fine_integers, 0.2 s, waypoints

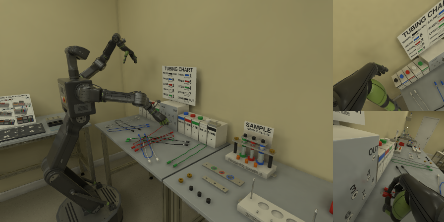R 597 -305 909, 44 -8 -89, -1 -100 9, 2, tips 18 34 106, 20 57 109, 6 45 63, -10 42 56, -22 42 51. L 518 105 1407, 0 0 -100, -100 0 0, 96, tips 15 12 123, 21 -106 124, 4 -106 125, -13 -107 122, -28 -104 102. Base. Camera -270 -1408 1445, 59 75 -28, 78 -62 -1
59736,-30465,90862,29729,212,6902,188,1788,3392,10625,1961,5688,10850,646,4472,6279,-1022,4169,5637,-2200,4188,5107,51818,10495,140655,22210,-22191,-40,9600,1501,1196,12309,2111,-10563,12424,399,-10617,12530,-1256,-10691,12154,-2816,-10435,10223,0,0,0

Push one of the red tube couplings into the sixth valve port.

58792,-28438,93862,31087,-298,7232,0,1888,4692,9925,2061,4388,10050,646,4473,6266,-1027,4351,5560,-2157,4171,5127,51780,10481,140693,22213,-22198,-20,9600,1501,1195,12309,2111,-10563,12425,399,-10617,12531,-1256,-10692,12154,-2816,-10435,10223,58,83,3
